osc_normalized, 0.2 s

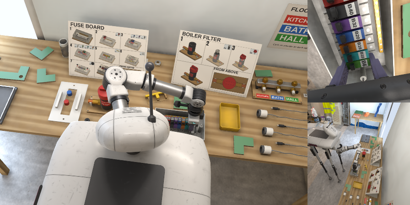R 589 -216 926, 0 -1 -100, 100 1 0, 44. Base. Camera -199 -62 2237, 56 3 -83, 12 -99 5

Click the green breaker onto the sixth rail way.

[0.001, -0.002, 0.000, 0.003, 0.003, 0.003, -0.13, 0.000, 0.000, 0.000]
